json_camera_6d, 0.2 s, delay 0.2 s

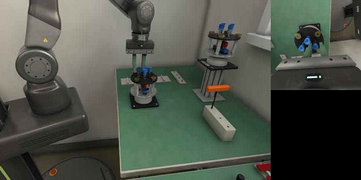R 14 -94 685, -4 86 51, -99 2 -11, 25. Base. Camera 1259, -1 -86 -51
{"arm": {"position": [0.014, -0.094, 0.685], "rotation": [0.106, 0.510, -0.854, -0.994, 0.021, -0.111], "gripper": 0.025}, "base": [0.000, 0.000, 0.000]}

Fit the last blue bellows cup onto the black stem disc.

{"arm": {"position": [0.013, -0.104, 0.679], "rotation": [0.106, 0.509, -0.854, -0.994, 0.020, -0.112], "gripper": 0.025}, "base": [0.000, 0.000, 0.000]}
